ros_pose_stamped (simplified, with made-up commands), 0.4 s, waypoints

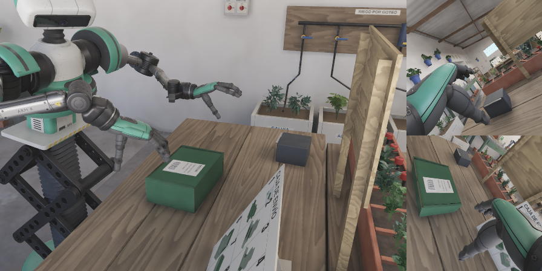R 496 -247 997, 7 6 -100, 71 70 9, 96, tips 15 -12 123, 21 106 124, 4 107 125, -13 107 122, -28 104 102. L 558 271 981, 79 5 -61, -61 -3 -79, 96, tips 15 12 123, 21 -105 124, 4 -106 126, -13 -107 122, -28 -103 103. Base. Camera 916 -908 1406, -33 85 -41, 93 36 0
right_pose: {position: {x: 0.4957, y: -0.2473, z: 0.9967}, orientation: {x: 0.387, y: 0.921, z: 0.039, w: 0.019}}
right_gripper: {position: 0.0960}
right_thumb: {thumb_x: 0.0146, thumb_y: -0.0121, thumb_z: 0.1230}
right_index: {index_x: 0.0211, index_y: 0.1057, index_z: 0.1242}
right_middle: {middle_x: 0.0040, middle_y: 0.1065, middle_z: 0.1255}
right_ring: {ring_x: -0.0127, ring_y: 0.1065, ring_z: 0.1218}
right_little: {little_x: -0.0284, little_y: 0.1043, little_z: 0.1023}
left_pose: {position: {x: 0.5580, y: 0.2712, z: 0.9812}, orientation: {x: -0.653, y: 0.616, z: -0.301, w: 0.321}}
left_gripper: {position: 0.0960}
left_thumb: {thumb_x: 0.0147, thumb_y: 0.0120, thumb_z: 0.1230}
left_index: {index_x: 0.0214, index_y: -0.1054, index_z: 0.1242}
left_middle: {middle_x: 0.0035, middle_y: -0.1059, middle_z: 0.1256}
left_ring: {ring_x: -0.0126, ring_y: -0.1068, ring_z: 0.1217}
left_little: {little_x: -0.0278, little_y: -0.1033, little_z: 0.1028}
base: {forward: 0.0000, left: 0.0000, turn_left: 0.000}

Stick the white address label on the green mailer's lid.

right_pose: {position: {x: 0.4955, y: -0.2515, z: 0.9975}, orientation: {x: 0.390, y: 0.920, z: 0.039, w: 0.019}}
right_thumb: {thumb_x: 0.0147, thumb_y: -0.0121, thumb_z: 0.1232}
right_index: {index_x: 0.0215, index_y: 0.1060, index_z: 0.1247}
right_middle: {middle_x: 0.0041, middle_y: 0.1067, middle_z: 0.1254}
right_ring: {ring_x: -0.0126, ring_y: 0.1067, ring_z: 0.1218}
right_little: {little_x: -0.0279, little_y: 0.1038, little_z: 0.1027}
left_pose: {position: {x: 0.5583, y: 0.2709, z: 0.9812}, orientation: {x: -0.653, y: 0.616, z: -0.301, w: 0.321}}
left_thumb: {thumb_x: 0.0148, thumb_y: 0.0125, thumb_z: 0.1237}
left_index: {index_x: 0.0213, index_y: -0.1056, index_z: 0.1247}
left_middle: {middle_x: 0.0036, middle_y: -0.1061, middle_z: 0.1256}
left_ring: {ring_x: -0.0126, ring_y: -0.1069, ring_z: 0.1217}
left_little: {little_x: -0.0281, little_y: -0.1049, little_z: 0.1024}
base: {forward: 0.0000, left: -0.0001, turn_left: -0.001}
